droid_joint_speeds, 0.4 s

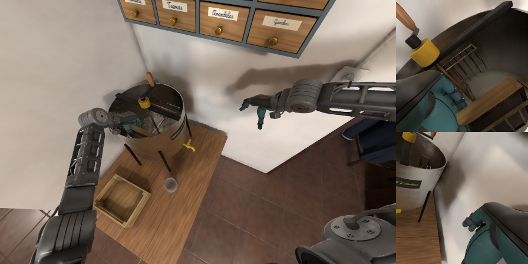R joints 16 120 -26 130 82 -35 43, 437 -407 1025, 0 0 -100, 100 0 0, 96, tips 15 -12 123, 21 106 124, 4 106 125, -13 107 122. L joints 60 6 -34 46 54 -68 -37, 721 73 892, 1 0 -100, -59 81 0, 25, tips 16 -27 124, 22 -66 125, 4 -66 125, -12 -66 122. Torso joints 325. Camera 222 -32 1475, 48 -25 -84, -47 -88 0

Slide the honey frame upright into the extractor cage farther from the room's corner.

[0.00, 0.00, 0.00, 0.00, 0.00, 0.00, 0.00, 0.00, 0.000, 0.000, 0.000, 0.000, 0.000, 0.000, 0.000, 0.000, 0.000, 0.000, 0.000, 0.000, 0.00, 0.00, 0.00, 0.00, 0.00, 0.00, 0.00, 0.58, 0.001, 0.022, 0.001, 0.000, -0.018, 0.000, 0.000, -0.018, 0.000, 0.000, -0.021, 0.000, 0.000]
